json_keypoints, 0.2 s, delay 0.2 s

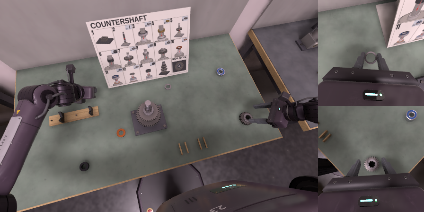R 309 -389 932, 33 37 -87, 74 -67 0, 63. L 605 294 911, 47 -16 -87, -32 -95 0, 36. Base. Camera 222 103 1577, 33 -13 -94, -26 -96 5
{"right": {"points": [269.5, -432.6, 1036.0, 278.7, -360.7, 931.7, 340.3, -416.5, 931.8]}, "left": {"points": [548.2, 313.6, 1015.3, 596.3, 267.6, 911.6, 614.1, 320.9, 911.4]}, "base": [0.0, 0.0, 0.000]}

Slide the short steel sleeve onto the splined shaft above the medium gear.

{"right": {"points": [269.4, -432.9, 1035.9, 278.6, -360.8, 931.8, 340.2, -416.6, 931.8]}, "left": {"points": [524.5, 284.6, 1074.5, 569.1, 237.8, 970.8, 588.8, 279.8, 970.7]}, "base": [0.1, 0.0, 0.000]}
